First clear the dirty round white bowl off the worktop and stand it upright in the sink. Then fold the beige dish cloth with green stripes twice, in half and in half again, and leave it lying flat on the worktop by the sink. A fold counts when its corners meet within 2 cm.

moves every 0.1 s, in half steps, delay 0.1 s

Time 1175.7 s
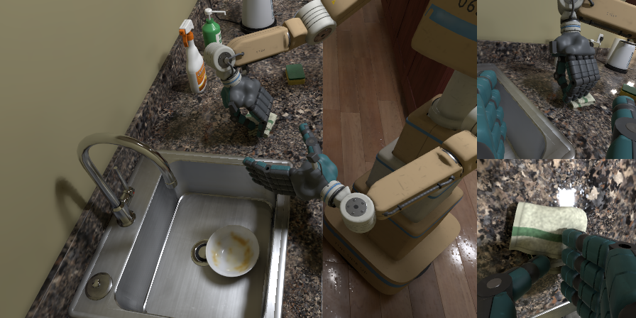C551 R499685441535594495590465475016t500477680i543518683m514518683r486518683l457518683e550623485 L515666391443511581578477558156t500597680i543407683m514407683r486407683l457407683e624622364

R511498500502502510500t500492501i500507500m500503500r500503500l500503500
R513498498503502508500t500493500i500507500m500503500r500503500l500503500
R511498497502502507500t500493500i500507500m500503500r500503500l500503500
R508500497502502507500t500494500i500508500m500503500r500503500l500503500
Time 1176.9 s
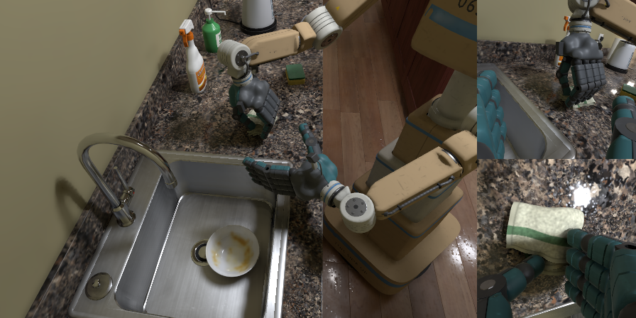C551 R502685440523597497593477471030t500470680i543525683m514525683r486525683l457525683e556630488 L515666391443511581578477558156t500597680i543407683m514407683r486407683l457407683e624622364

R506484500i500499500m500499500r500499500l500499500
R504478501
R504470501
R504464501t500501500
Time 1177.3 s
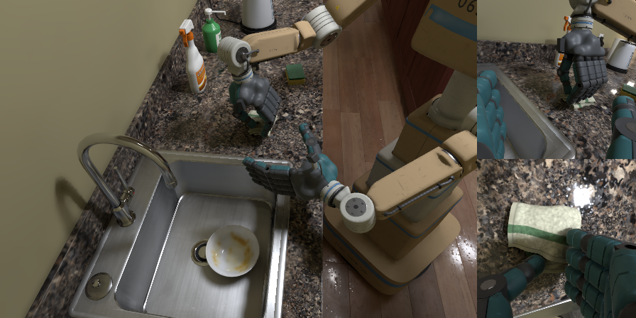C551 R502682441523597497593477471028t500470680i543524683m514524683r486524683l457524683e556629489 L515666391443511581578477558156t500597680i543407683m514407683r486407683l457407683e624623364

R504464501500502500500
R503474500500512500500
R501484501501524501500t500499500i500502500m500502500r500502500l500502500
R501488501500530503500i500503500m500503500r500503500l500503500
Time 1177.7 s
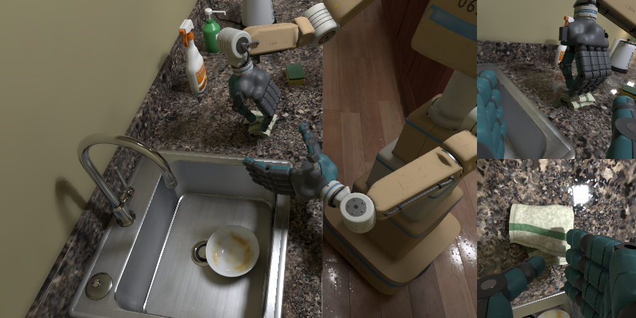C551 R502677441523597495591477465028t500470680i543524683m514524683r486524683l457524683e555628490 L515666391443511581578477558156t500597680i543407683m514407683r486407683l457407683e624623364

R500490503500532503500t500498500i500504500m500504500r500504500l500504500
R500490503500532503500
R500492503500532503500t500497500i500503500m500503500r500503500l500503500
R502492504499532501500t500498500
